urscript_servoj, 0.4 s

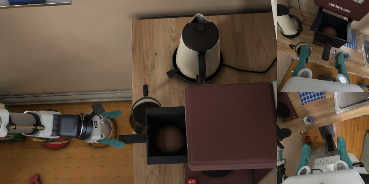R joints 21 39 73 78 143 -89 -132, 465 8 454, 0 0 -100, 0 -100 0, 72. L joints 91 17 38 143 113 34 21, 368 397 295, 81 7 -58, 8 -100 0, 72. Torso joints 935. Camera 504 64 1439, -6 36 -93, 100 -2 -8
servoj([0.3700, 0.6786, 1.2667, 1.3665, 2.4991, -1.5456, -2.3042]) # right
rq_move(0) # right
servoj([1.5878, 0.2906, 0.6579, 2.4979, 1.9712, 0.5866, 0.3622]) # left
rq_move(0) # left
set_torso([0.935])

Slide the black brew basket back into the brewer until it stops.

servoj([1.5736, 0.3105, 0.6379, 2.5178, 1.9316, 0.6746, 0.3212]) # left
